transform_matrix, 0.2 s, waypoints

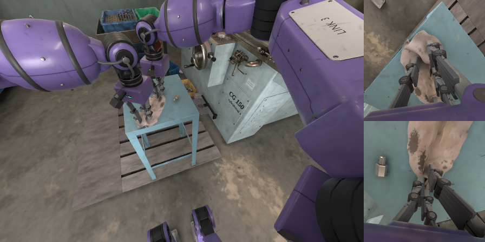R 678 -75 809, 0 1 -100, 57 82 1, 2. L 553 15 812, 0 0 -100, 56 83 0, 22. Camera 209 -24 1201, 55 -19 -81, -33 -95 0
right matrix: -0.824 0.567 0.001 0.678 0.567 0.824 0.006 -0.075 0.003 0.006 -1.000 0.809; gripper: 0.002
left matrix: -0.828 0.560 0.002 0.553 0.560 0.828 -0.001 0.015 -0.002 0.001 -1.000 0.812; gripper: 0.022

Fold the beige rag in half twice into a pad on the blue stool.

right matrix: -0.824 0.567 0.001 0.679 0.567 0.824 0.003 -0.076 0.001 0.003 -1.000 0.807; gripper: 0.005
left matrix: -0.828 0.560 0.002 0.553 0.560 0.828 -0.001 0.016 -0.002 0.001 -1.000 0.808; gripper: 0.012
